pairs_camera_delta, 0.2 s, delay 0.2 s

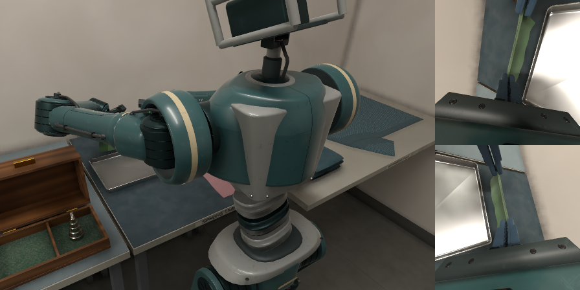R -321 -65 1312, -74 51 44, -42 -86 29, 4. L -429 -33 1248, -20 40 90, 42 86 -29, 3. Base. Camera 718, 5 -86 -51

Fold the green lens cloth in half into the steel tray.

R: position x=-2 y=+12 z=+9 rotation rx=+0.1 ry=+0.1 rz=+0.1 grip=+3 | L: position x=-2 y=+12 z=+9 rotation rx=+0.1 ry=-0.1 rz=+0.1 grip=-3 | base forward=+0 left=+0 turn_left=+0.0
